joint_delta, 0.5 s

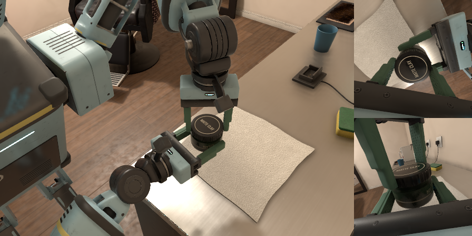R joints 88 -14 -78 85 -162 19 -141, 398 365 130, 18 98 0, 98 -18 0, 71. L joints 21 138 9 117 -46 71 158, 398 361 170, -1 0 -100, -74 -67 1, 71. Torso joints 397. Camera 680 -2 631, -52 50 -69, 73 68 -5

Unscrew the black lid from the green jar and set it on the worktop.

R502500501501500501500491 L506495507494502514504490 T499
